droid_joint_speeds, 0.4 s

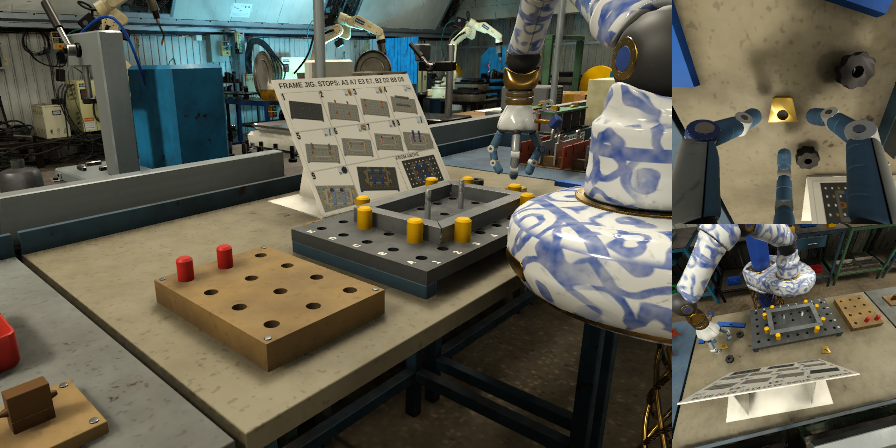R joints 85 56 -12 70 12 56 -111, 36 -579 49, 0 1 -100, 98 21 0, 59, tips 0 -38 147, 33 19 147, -32 19 146. Torso joints 594. Base. Camera 432 638 298, 2 -96 -29, -100 -1 -2

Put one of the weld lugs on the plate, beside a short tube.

[0.01, 0.05, 0.01, -0.03, 0.00, -0.02, -0.01, 0.59, 0.000, 0.000, 0.000, 0.000, 0.000, 0.000, 0.000, 0.000, 0.000, 0.000, 0.000, 0.000, 0.000]
